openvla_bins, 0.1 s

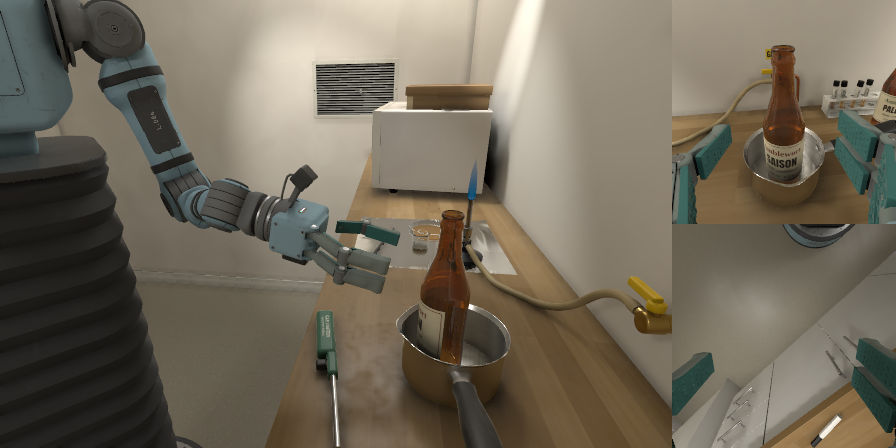R -410 143 84, 2 93 37, 81 -23 54, 120. L 64 39 479, 94 28 -19, -29 36 -89, 96. Camera 383, -2 -93 -37

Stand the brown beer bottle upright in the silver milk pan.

done
